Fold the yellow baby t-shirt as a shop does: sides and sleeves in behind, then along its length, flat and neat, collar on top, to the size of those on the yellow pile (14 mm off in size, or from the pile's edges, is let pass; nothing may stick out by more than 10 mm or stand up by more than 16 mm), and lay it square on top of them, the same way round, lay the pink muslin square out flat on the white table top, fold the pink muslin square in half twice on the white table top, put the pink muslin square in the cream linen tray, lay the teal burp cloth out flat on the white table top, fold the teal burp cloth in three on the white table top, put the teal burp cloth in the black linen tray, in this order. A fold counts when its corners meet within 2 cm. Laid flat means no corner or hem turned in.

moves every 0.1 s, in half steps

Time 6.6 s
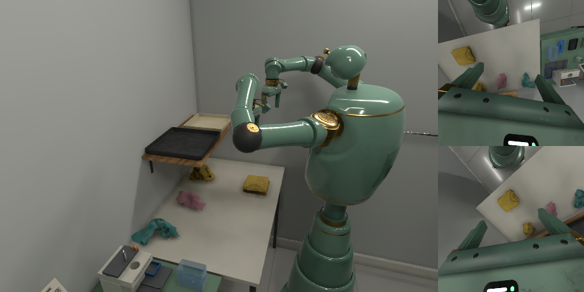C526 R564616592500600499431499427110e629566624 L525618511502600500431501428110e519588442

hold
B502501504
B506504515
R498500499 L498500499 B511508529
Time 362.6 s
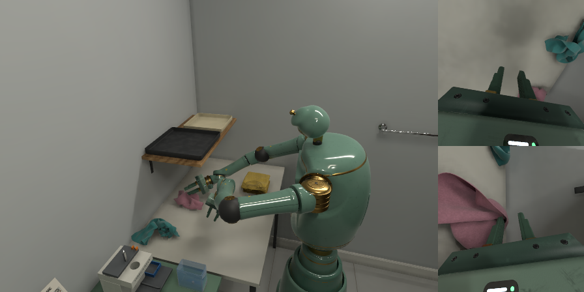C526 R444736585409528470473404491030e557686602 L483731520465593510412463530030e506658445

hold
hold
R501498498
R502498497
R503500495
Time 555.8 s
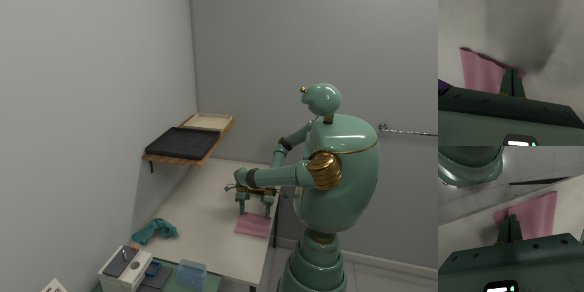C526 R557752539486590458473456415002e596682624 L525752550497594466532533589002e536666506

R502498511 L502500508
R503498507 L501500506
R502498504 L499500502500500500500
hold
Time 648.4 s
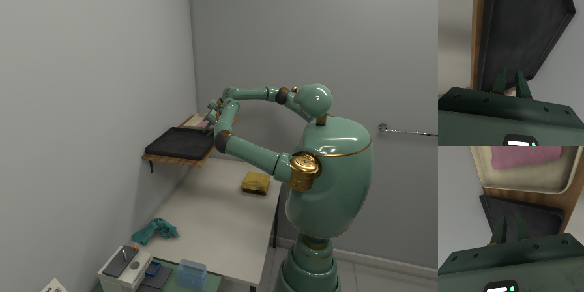C526 R478640619435575513574566488020e585606619 L479643587439574528426434516019e503617499

hold
hold
hold
hold
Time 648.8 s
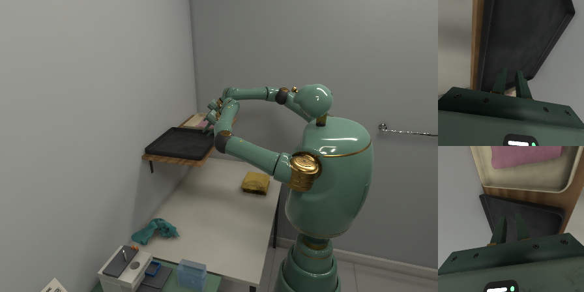C526 R478640618435575513574566488020e585606619 L478643586439574528426434515019e503617499

hold
hold
hold
R514498493499502502500 L507498485500502500500
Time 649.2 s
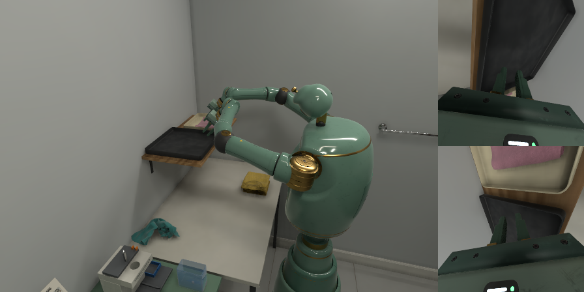C526 R478640619435575513574566488020e585606619 L478643586439574528426434515019e503617499

R530500486499502502505 L514498471497504501505
R541500481496502502500 L519496460497504501500
R546500477496504502500 L522496455497506501500
R550500478495504504500 L523498450496506502500
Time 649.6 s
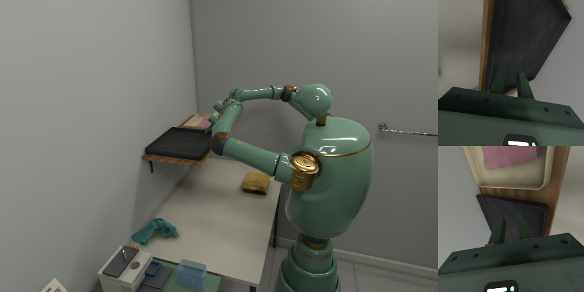C526 R487640614434574513572567484025e592604624 L482643578440574529428434520024e499616492

R551500476495504504500 L522500448494506501500
R552502474496504502500 L520500446496504500500
R552500474496504502500e542484513 L517498444497504501500
R548502474496504502500 L515502440496502500500
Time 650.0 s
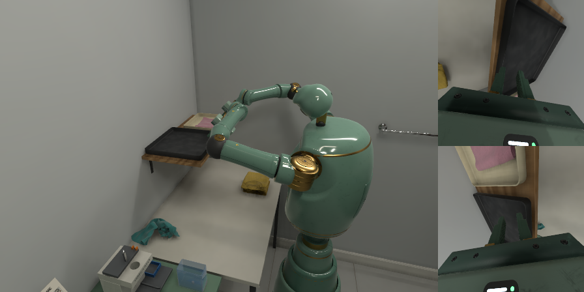C526 R498640609432572513570569480025e602601628 L486643566440574530429433524024e495614482

R542502475496504502500 L514504438494498498500
R536504478496502502500 L512508437
R533508478498498503500 L510512433497496498500
R531514475 L509516427495496497500
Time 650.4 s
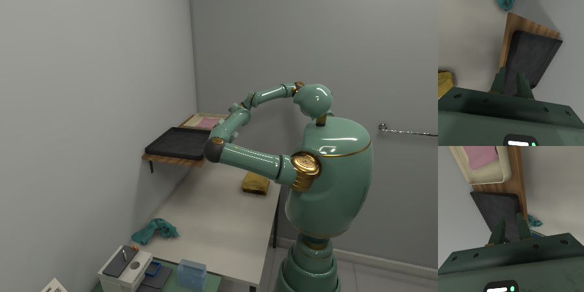C526 R505642605430571512568570478025e608601630 L489645552440575527428434524024e493612472

R529516474498498503500 L507518426
R525520473498498503500 L506522428496498500500
R525524473498498503500 L502526430494496498500
R523528472499496502500 L496526436
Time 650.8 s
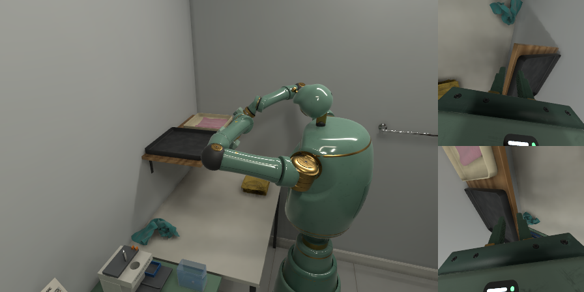C526 R510646599428569510566572479025e611602631 L489650538440576523428436525024e492612459

R522532474499496502500 L493528441497498498500
R517532473500498504500 L488532445497498498500
R516532472500498504500 L486538448497498498500
R512532474 L483546449497498498500
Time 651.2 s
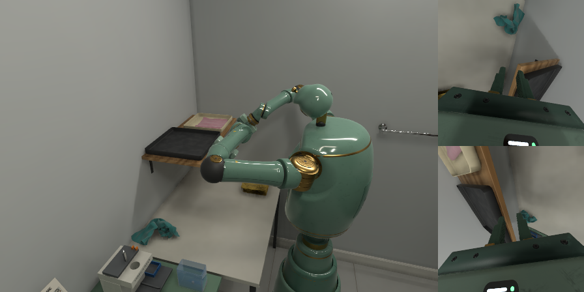C526 R514654593426567508565573480025e611606633 L487657526441578522427437525024e492618447

R510532478498498503500 L482556450497498498500
R508534477 L483564453497498498500
R507536478498496503500 L482566455497498498500
R505538477500496504500e487518501 L482568458
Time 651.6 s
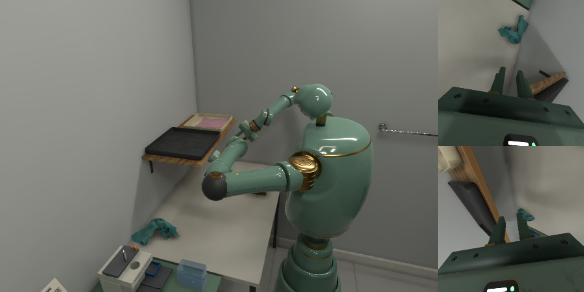C526 R515661589425565506563575480025e609610634 L482671516442579519425439525024e493627436

R505542477500496504500 L483568463498498499500
R505544477498498503500 L483566468
R504546479498498503500 L483564475
R502546478500496504500 L483562479
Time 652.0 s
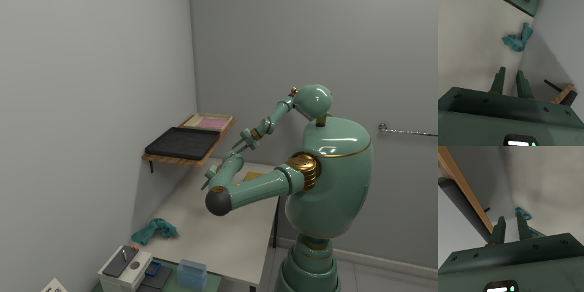C526 R516671584423563504561576480025e606616634 L479685510442579518425439525024e496636428

R501546479500496504500 L482558484500500500506
R501546479498496503500 L478558486
R501544479498498503500 L477558488
R501540479498498503500 L475558491
